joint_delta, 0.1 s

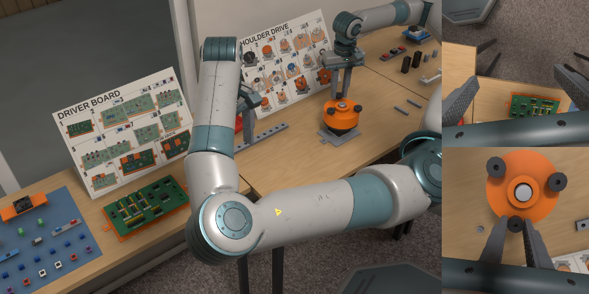R joints 83 55 -78 126 89 -97 114, 489 -272 135, 1 -1 -100, 69 73 0, 27. L joints 122 65 -89 118 117 -109 58, 447 364 358, 0 0 -100, 0 100 0, 128. Torso joints 646. Base. Camera -49 922 1046, 51 -55 -66, -77 -63 -8

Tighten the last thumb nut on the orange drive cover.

R493503505503498501863492 L499501499502499502500500 T502 B500500500
